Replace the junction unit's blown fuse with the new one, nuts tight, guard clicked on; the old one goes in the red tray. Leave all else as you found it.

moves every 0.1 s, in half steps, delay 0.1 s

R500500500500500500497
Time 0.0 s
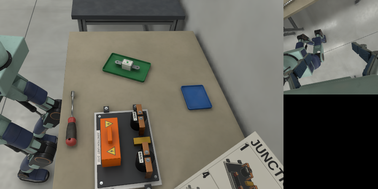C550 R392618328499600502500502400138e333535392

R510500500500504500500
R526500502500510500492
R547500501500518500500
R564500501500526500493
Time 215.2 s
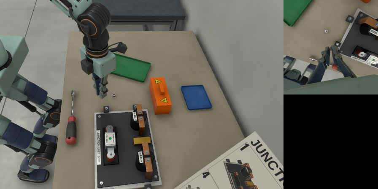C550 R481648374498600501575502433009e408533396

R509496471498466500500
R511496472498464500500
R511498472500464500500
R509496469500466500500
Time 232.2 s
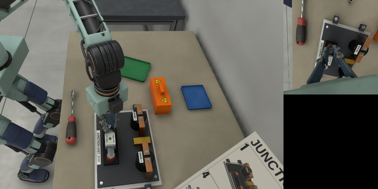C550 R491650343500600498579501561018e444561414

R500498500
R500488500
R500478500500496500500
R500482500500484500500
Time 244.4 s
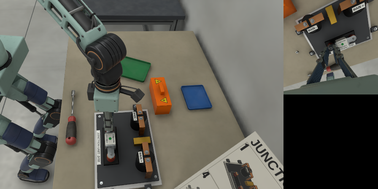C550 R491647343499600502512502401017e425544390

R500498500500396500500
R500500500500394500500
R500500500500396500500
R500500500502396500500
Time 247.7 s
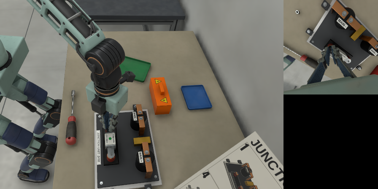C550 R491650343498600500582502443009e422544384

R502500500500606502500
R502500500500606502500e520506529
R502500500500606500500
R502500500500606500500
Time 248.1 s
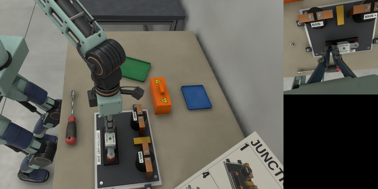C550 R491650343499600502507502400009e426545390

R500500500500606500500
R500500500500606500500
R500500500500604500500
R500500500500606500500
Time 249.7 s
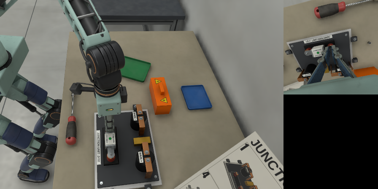C550 R491651342502600499489501599009e440555409

R500500500500608502500
R500500500500604502500
R500500500500588500500
R500500500500562500500
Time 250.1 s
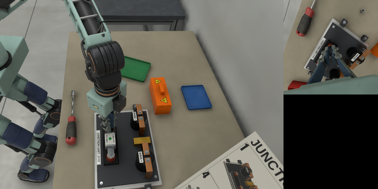C550 R491651343500600498568501573009e444562415

R500500500500534502500
hold
R500500500500504500500
hold
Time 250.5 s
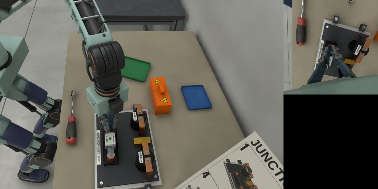C550 R491651343499600498579502562009e445563415

hold
R500500500500498500514
R500500500500498500507
R500500500500500500500
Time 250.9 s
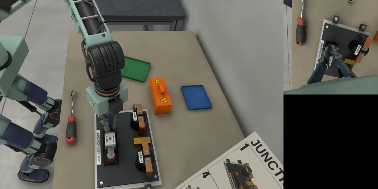C550 R491651343499600498578502562016e445563415

hold
R500494500
R500482500
R500478502500492500500
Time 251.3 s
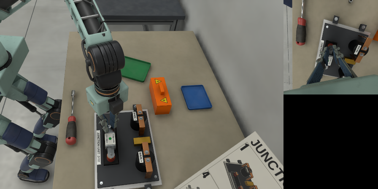C550 R491650343499600498579502562017e445563415

R500488500500476500500
R500498500500450500500e495492495
R500502498500420500500
R500500500500402500500
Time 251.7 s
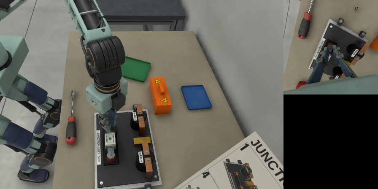C550 R491647343500600498558502581017e444561415

R500498500500398500500
R500500500500394500500
R500500500500394498500
R500498500500394498500
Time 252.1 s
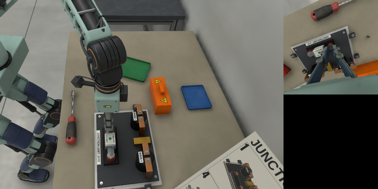C550 R491647342501600499484502599017e440556410

R500498500500394498500e482482481
R500500500500396500500
R500502500498396500500
R500500500500394500500
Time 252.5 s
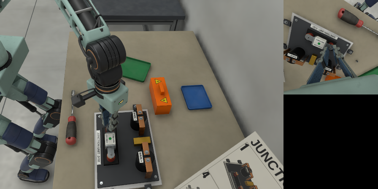C550 R491647342502600500418502557017e436551405

R500498500500396500500
R500498500500396498500
R498500500500394500500
R500500498500394500500
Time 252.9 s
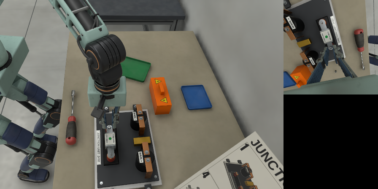C550 R491647343502600502402503481017e431547400

R502500500500394500500
R500500500500394500500e488492483
R500500502500392500500
R500500500500394500500
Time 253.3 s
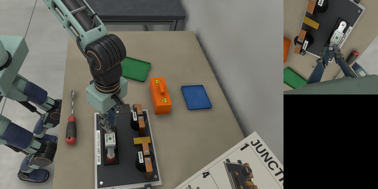C550 R492647343500600503455502411017e428545394

R498500500500396500500
R500500500500394500500
R500500500500394500500
R500500500500396500500
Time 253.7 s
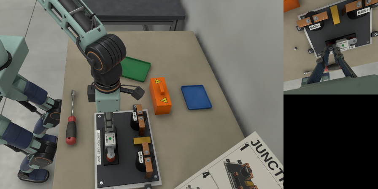C550 R491647343498600502532502405017e424544389

R500500500500394500500
R500500500500394500500
R500500500500396498500
R500500500500396498500e491498486
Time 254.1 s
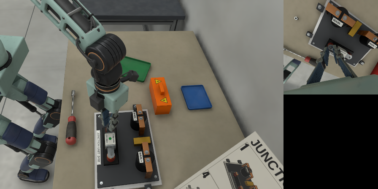C550 R491647343498600500590502456017e421543384

R500500500500394500500
R502500500500392500500
R500500500500396500500
R498500500500410500500
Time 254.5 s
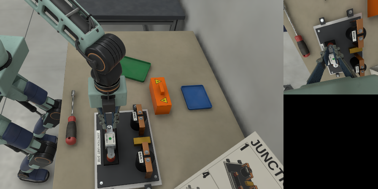C550 R491647343499600498594502535017e420543380

R500500500500438500500
R500506500500464500500
R500514500
R500518500
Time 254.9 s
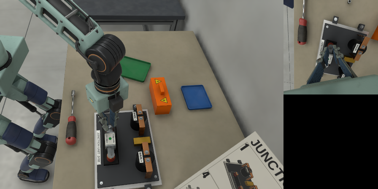C550 R491648343499600498579502562017e419543379

R500514500
hold
R500502500
hold
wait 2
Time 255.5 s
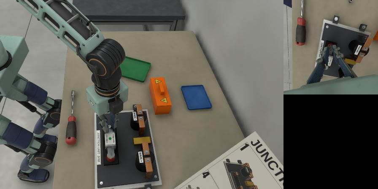C550 R491651343499600498579502561017e420544378

R500500500500500500484
hold
hold
hold
hold
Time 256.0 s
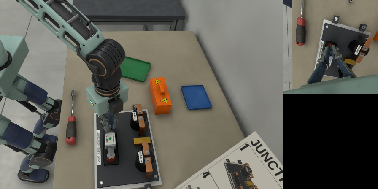C550 R491651343499600498579502561010e420544378

hold
R500500500500508500500
R500500500500522500500
R500500500500550500500
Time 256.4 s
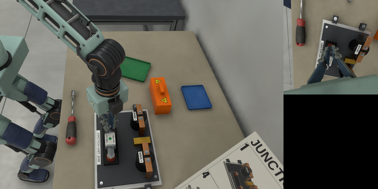C550 R491651343499600498583502555009e420544378

R500500500500582500500
R500500500500602500500
R500500500500606500500
R500500500500610500500
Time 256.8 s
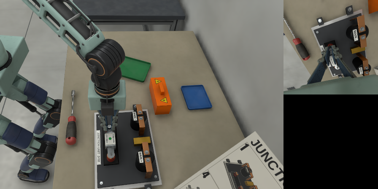C550 R491651343498600499599502488009e422544382

R500500500500610500500
R500500500500610502500e518504527
R500500500501608502500
R500500500500606500500
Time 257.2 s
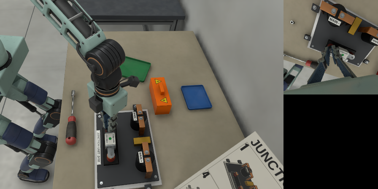C550 R491651343498600501566502425009e424544386

R500500500500608500500
R500500500500608500500
R500500500500610500500
R500500500500610502500
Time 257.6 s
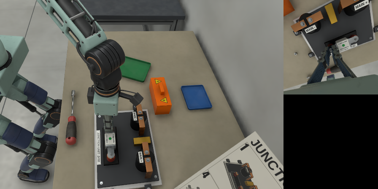C550 R491651343500600502490502400009e427545391

R500500500501610502500e520512527
R500500500500610500500
R500500500500610500500
R500500500500608500500
